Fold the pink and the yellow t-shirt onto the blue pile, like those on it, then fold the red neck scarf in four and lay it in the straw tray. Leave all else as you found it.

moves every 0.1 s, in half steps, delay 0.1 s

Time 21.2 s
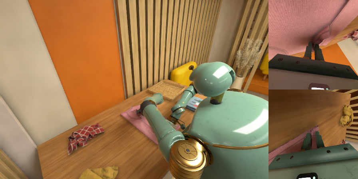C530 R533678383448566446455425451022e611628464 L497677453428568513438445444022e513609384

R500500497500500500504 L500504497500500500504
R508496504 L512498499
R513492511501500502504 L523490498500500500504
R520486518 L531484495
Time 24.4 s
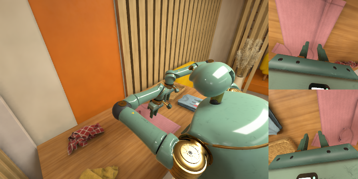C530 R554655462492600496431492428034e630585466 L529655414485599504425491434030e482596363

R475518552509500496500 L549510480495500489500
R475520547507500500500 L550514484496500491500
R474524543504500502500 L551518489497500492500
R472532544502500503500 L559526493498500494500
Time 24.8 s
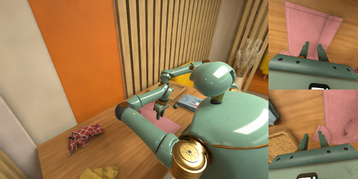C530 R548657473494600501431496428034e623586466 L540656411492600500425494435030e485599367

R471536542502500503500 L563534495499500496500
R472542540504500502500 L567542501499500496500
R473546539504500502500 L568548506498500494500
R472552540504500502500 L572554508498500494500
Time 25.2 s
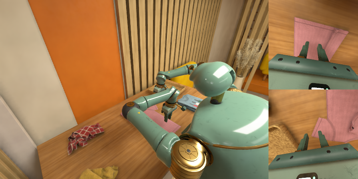C530 R542665483492600502431496428034e616591466 L555663411495600499425496434030e494605374

R472554540502500503500 L574556511499500496500
R472558537503500505500 L578558513499500496500e561548530
R473556531 L575556516500500493500
R483538517 L546538509
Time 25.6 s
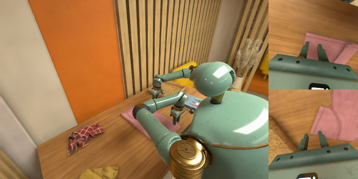C530 R536675491491600503431496428034e608599466 L572673414499600498425498434030e506615381

L514518502
hold
R499508498
hold
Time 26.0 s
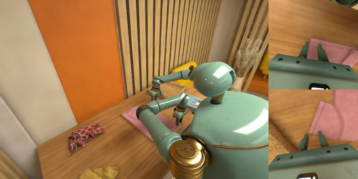C530 R535676491490599504431496428034e607599466 L574674415500600498425499434030e508616381

R499510498 L499510498
R498520494 L498520497
R497530490 L496532498
R497532490 L497534500
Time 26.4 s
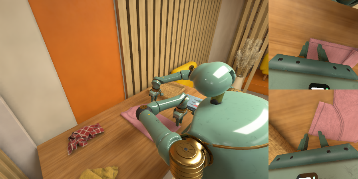C530 R534678491490599504431496428034e607600466 L573676414500600498424499435030e508616381

R499526491 L497530500
R499522496 L499526498
R502520499 L500522500
R502518499 L500518500
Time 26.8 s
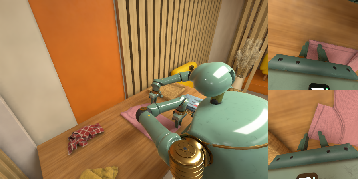C530 R534682489490599504431496428034e606602466 L573681415500600498425499434030e507619380

R502516499 L502514499
hold
L500514500
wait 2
R498512497500500500494 L498514497500500500495
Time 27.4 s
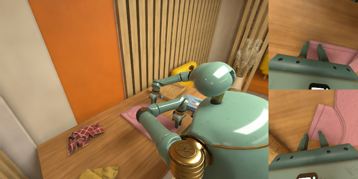C530 R534682489490599504431496428034e606603466 L573681415500600498425499434030e508619380

R497512495500500500490 L497514495500500500490
R495514493 L495514493
R495514493500500500494 L495514496500500500497
R495514493 L495514496
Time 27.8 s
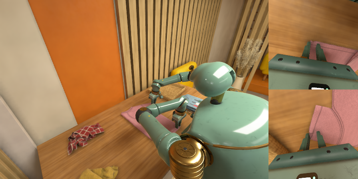C530 R533682489490599504431496428018e606603466 L572681414500600498425498434018e507619380

R495512493500500500496 L495514496500500500495
R495512493 L495514496
R495512493499500498495 L495514496500500500496
R497512495 L495512496
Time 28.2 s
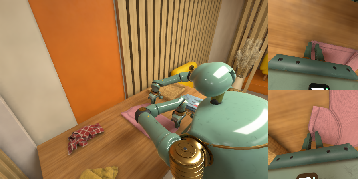C530 R532682487490599504431496428009e605603465 L571681413500600498425499434008e506619379

R498514497500500500500 L497512495
hold
hold
R499512498500500500497 L499512498500500500497
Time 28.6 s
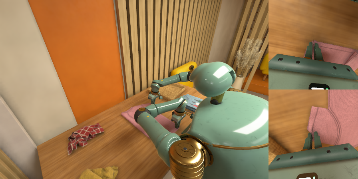C530 R532682487490599504431496428009e604603465 L571681413500600498425499434008e505619379

hold
R499512498500500500504 L499514498500500500504
R499512498500500500495 L499514498500500500495
hold
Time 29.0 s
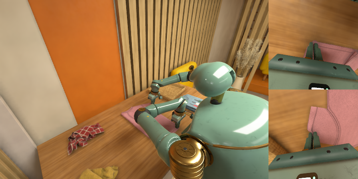C530 R532682487490599505431496428005e604603465 L571681413500600498425499434005e505619379

hold
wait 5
R497494495503500500500 L499504498503500498500
R493476493506500501500 L498494497505500494500
R487464489507500500500 L497490495507500493500
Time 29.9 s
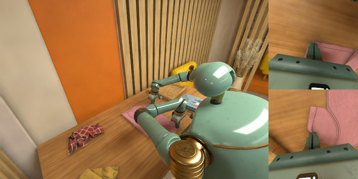C530 R531681487490599505431497428003e604602465 L570681413501600499425500434002e504619379

R483464483507500500500 L495492493507500493500
R479466481508500501500 L493492493507500493500
R475468479508500501500 L491492491506500491500
R470464472513500498500 L490492490511500487500e464516474
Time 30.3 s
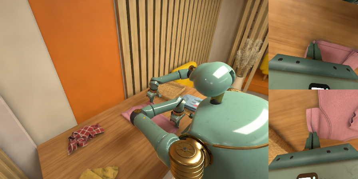C530 R527670483489599512431501428003e602594463 L569676412507600505425509435002e497619375

R465462464518498497500 L488492486514500485500e457524467
R456460455522498497500 L484492484514500482500
R450462450523498498500 L483494483514500482500
R443470447523496498500 L481500479513500484500
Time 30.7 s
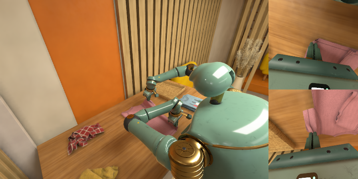C530 R520661477491597524431511428003e595588459 L566672409518597514427523436002e490623369

R443484450522496497500 L482502481514500485500
R445502453520498498500 L482508481516500484500
R448518454519496499500 L482512481514500482500
R448528451519496496500 L480516482513500484500
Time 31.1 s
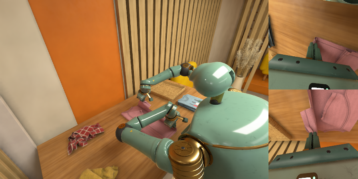C530 R506655465492591541434526430003e577584446 L562671405531591527431541440002e478631354

R448532454519496496500 L480516482514500485500
R450538457518496497500 L481516484514500485500
R455540461518496497500 L484518487514500485500
R463540465518494497500 L487520489512500486500
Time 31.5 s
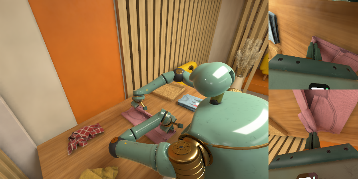C530 R495660456493585552436536432003e566588436 L558672402540585535436553444002e473636343

R468542469516494498500e466546458 L489520488509500489500
R473544472515496497500e472552461 L491520487509500489500
R473548475515496497500e473554455 L492522489509500489500
R475550476515494497500e474558457 L490524490509500489500
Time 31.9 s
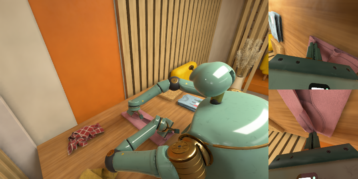C530 R487668449493578562440547435003e556600422 L555674399549577542442564450002e471642327

R482550481513494498500e483556466 L491524494509500491500
R490534490e492534481 L495518496
R498516497503500500500e498514494 L499512498502500499500
L502510499
